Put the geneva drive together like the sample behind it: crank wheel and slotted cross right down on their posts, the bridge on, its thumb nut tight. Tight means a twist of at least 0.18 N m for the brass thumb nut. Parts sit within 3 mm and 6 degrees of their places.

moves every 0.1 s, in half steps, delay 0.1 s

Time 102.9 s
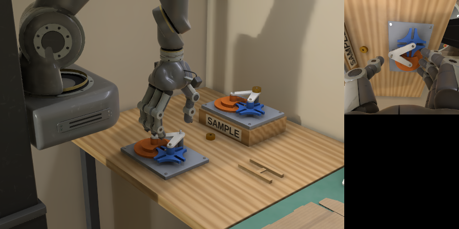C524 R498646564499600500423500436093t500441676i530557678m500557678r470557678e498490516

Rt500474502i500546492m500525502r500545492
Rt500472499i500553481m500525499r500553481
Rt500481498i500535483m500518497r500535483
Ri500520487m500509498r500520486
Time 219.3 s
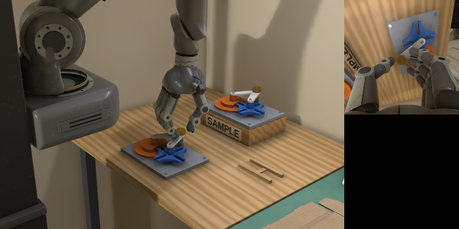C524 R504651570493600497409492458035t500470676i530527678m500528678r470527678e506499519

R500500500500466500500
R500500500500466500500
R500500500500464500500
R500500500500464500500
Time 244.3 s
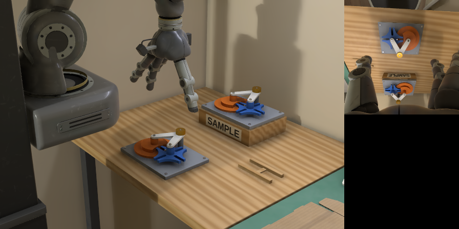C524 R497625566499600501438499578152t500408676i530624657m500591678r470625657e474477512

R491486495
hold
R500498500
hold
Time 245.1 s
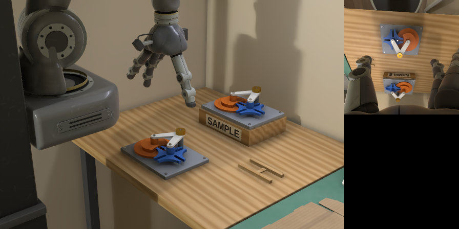C524 R496623565500600500437500578152t500408676i530624657m500591678r470625657e469475511

hold
hold
hold
hold
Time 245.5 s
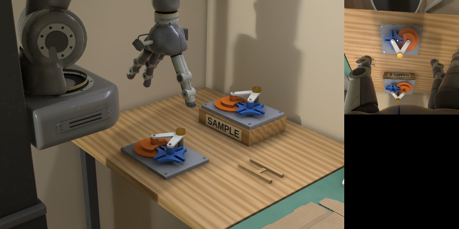C524 R496623565500600500437500578152t500408676i530624657m500591678r470625657e469475511

hold
hold
hold
hold
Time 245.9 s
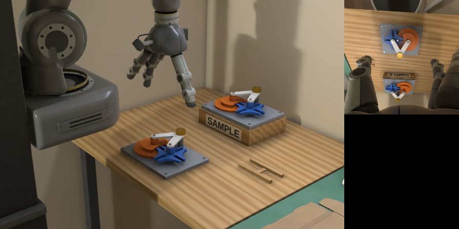C524 R496623565500600500437500578152t500408676i530624657m500591678r470625657e469475511

done
